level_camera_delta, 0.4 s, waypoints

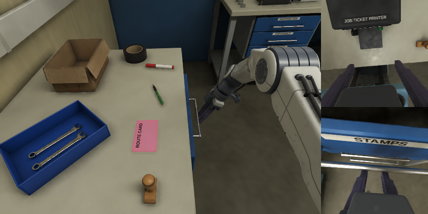R 144 619 562, -43 90 2, 4 0 100, 27. L -90 186 -58, 0 100 0, 4 0 100, 80. Camera 1348, -4 70 72, 100 5 0

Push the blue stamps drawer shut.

R486498500500500501501 L500500500
